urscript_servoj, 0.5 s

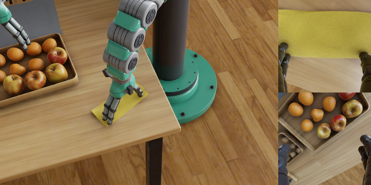R joints 3 17 10 9 -13 31 -105, 706 -433 233, 0 0 -100, 9 100 0, 126, tips 0 -75 146, 12 74 147, -12 74 147. L joints -5 23 -11 9 9 24 -11, 738 -52 18, 0 0 -100, -82 57 0, 126, tips 0 75 145, 12 -75 146, -12 -74 147. Camera 1632 198 1259, -61 -13 -78, -19 98 -2
servoj([0.0553, 0.2892, 0.1747, 0.1510, -0.2238, 0.5461, -1.8266]) # right
rq_move(0) # right
set_thumb([0.000, -0.075, 0.146]) # right
set_index([0.012, 0.074, 0.147]) # right
set_middle([-0.012, 0.074, 0.147]) # right
servoj([-0.0957, 0.3969, -0.1976, 0.1608, 0.1514, 0.4272, -0.1844]) # left
rq_move(0) # left
set_thumb([0.000, 0.075, 0.145]) # left
set_index([0.012, -0.075, 0.146]) # left
set_middle([-0.012, -0.074, 0.147]) # left

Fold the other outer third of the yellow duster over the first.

servoj([-0.0984, 0.3941, -0.1971, 0.1580, 0.1526, 0.4344, -0.1819]) # left
set_index([0.012, -0.074, 0.147]) # left
